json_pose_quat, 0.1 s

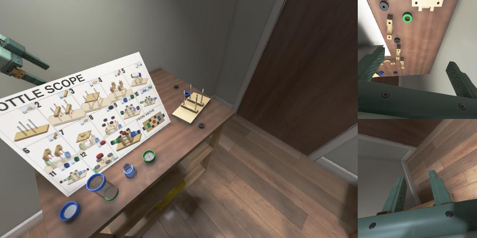R 417 -562 944, 74 -21 -64, -66 -41 -63, 38. L 613 481 979, 40 -28 -87, 80 58 18, 104. Base. Head 3 48. Camera 214 4 1221, 67 3 -74, 5 -100 0
{"right": {"position": [0.417, -0.562, 0.944], "rotation": [0.143, -0.739, 0.524, -0.400], "gripper": 0.038}, "left": {"position": [0.613, 0.481, 0.979], "rotation": [0.250, 0.458, 0.852, -0.027], "gripper": 0.104}, "base": [0.000, 0.000, 0.000], "head": [0.052, 0.833]}

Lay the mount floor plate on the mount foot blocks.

{"left": {"position": [0.609, 0.508, 0.925], "rotation": [0.242, 0.426, 0.870, -0.050]}}
